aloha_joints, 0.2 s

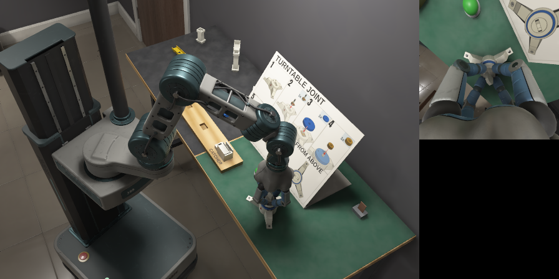R joints -27 1 15 110 1 55 36, 530 228 884, 0 -1 -100, 98 -18 0, 23, tips 0 -21 157, 21 0 157, 0 22 157, -21 0 157. Torso joints 527. Base. Camera 853 -416 1959, -43 49 -76, 75 66 0
[-0.473, 0.026, 0.266, 1.923, 0.009, 0.956, 0.622, 0.15, 0.000, -0.021, 0.157, 0.021, 0.000, 0.157, 0.000, 0.022, 0.157, -0.021, 0.000, 0.157, 0.527, 0.000, 0.000, 0.000]

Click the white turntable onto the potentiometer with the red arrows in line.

[-0.473, 0.025, 0.263, 1.915, 0.008, 0.968, 0.621, 0.21, 0.000, -0.028, 0.157, 0.028, 0.000, 0.157, 0.000, 0.029, 0.157, -0.029, 0.000, 0.157, 0.527, 0.000, 0.000, 0.000]
